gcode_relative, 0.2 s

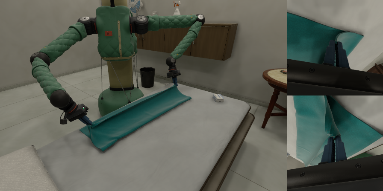R 891 -86 88, -20 47 -86, -11 -88 -46, 5. L 364 527 83, 42 18 -89, 56 72 41, 4. Camera 1639 199 614, -90 3 -44, 4 100 -2

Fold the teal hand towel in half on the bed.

T1 G91 G1 X-10.9 Y-11.1 Z-14.0 A1.8 B-1.2 C3.9 S0.0
T2 G91 G1 X-12.1 Y-9.0 Z-12.6 A1.2 B-0.6 C0.4 S0.0
